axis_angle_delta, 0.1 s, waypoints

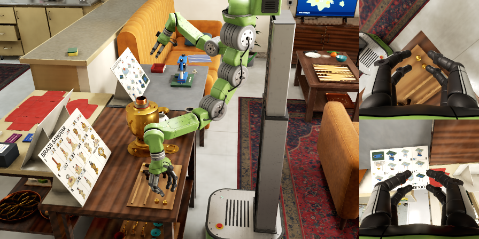R 608 -420 351, 52 -3 -85, 5 100 0, 30, tips 18 -23 147, 18 23 147, -18 23 147, -18 -23 146. L 373 547 94, -18 17 -97, 70 72 0, 32, tips 19 24 147, 18 -24 147, -18 -24 146, -18 23 147. Base. Camera 107 1730 1111, 14 -86 -49, -99 -15 -2

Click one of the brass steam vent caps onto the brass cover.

right position: 0.0 0.0 0.1; rotation: -0.07 -0.13 0.99 0.6; gripper: 2.9; thumb: 0.0 0.1 0.0; index: 0.0 0.0 0.0; middle: 0.0 0.1 0.0; ring: 0.0 -0.1 0.0
left position: -0.2 0.2 -2.2; rotation: -0.59 -0.49 -0.64 0.3; gripper: 3.2; index: 0.0 0.0 0.0; middle: 0.0 0.0 0.0; ring: 0.0 0.0 0.0
base: 0.0 0.0 0.0
